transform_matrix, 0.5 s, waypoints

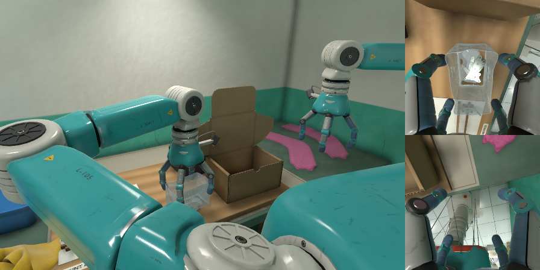R 416 -146 164, 0 0 -100, -74 -67 0, 100, tips 0 -57 123, 57 0 123, 0 57 123, -57 0 123. L 438 227 73, 0 0 -100, -44 -90 0, 97, tips 0 56 123, 54 0 123, 0 -54 123, -55 0 124. Base. Camera -68 334 415, 89 -26 -37, -28 -96 0
right matrix: 0.672 -0.741 -0.001 0.416 -0.741 -0.672 0.003 -0.146 -0.003 -0.001 -1.000 0.164; gripper: 0.100; thumb: 0.000 -0.057 0.123; index: 0.057 0.000 0.123; middle: 0.000 0.057 0.123; ring: -0.057 0.000 0.123
left matrix: 0.897 -0.442 -0.005 0.438 -0.442 -0.897 -0.001 0.227 -0.004 0.003 -1.000 0.073; gripper: 0.097; thumb: 0.000 0.056 0.123; index: 0.054 0.000 0.123; middle: 0.000 -0.054 0.123; ring: -0.055 0.000 0.124
base: 0.000 0.000 0.000

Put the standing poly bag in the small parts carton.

right gripper: 0.101; thumb: 0.000 -0.056 0.123; ring: -0.056 0.000 0.123
left matrix: 0.897 -0.442 -0.003 0.439 -0.442 -0.897 -0.001 0.227 -0.002 0.002 -1.000 0.062; gripper: 0.063; thumb: 0.000 0.043 0.123; index: 0.032 0.000 0.123; middle: 0.000 -0.032 0.123; ring: -0.033 0.000 0.123
